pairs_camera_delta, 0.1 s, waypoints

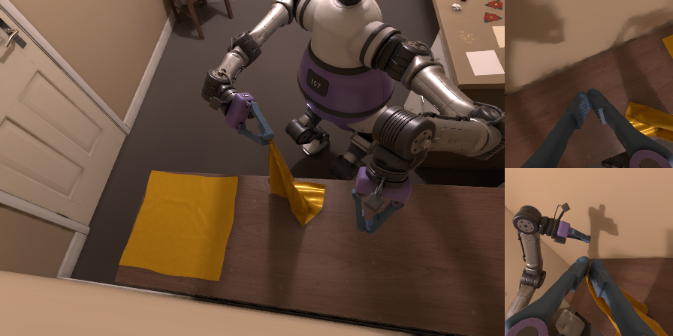R 32 -71 640, 61 69 -39, -38 69 61, 1. L 234 116 558, -5 83 55, -95 -22 24, 0. Camera 1688, -17 -47 -87

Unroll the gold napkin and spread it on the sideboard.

R: position x=+0 y=+0 z=+0 rotation rx=-0.2 ry=+0.2 rz=+0.1 grip=-1 | L: position x=+1 y=-11 z=+12 rotation rx=+1.7 ry=-5.0 rz=-4.5 grip=+20
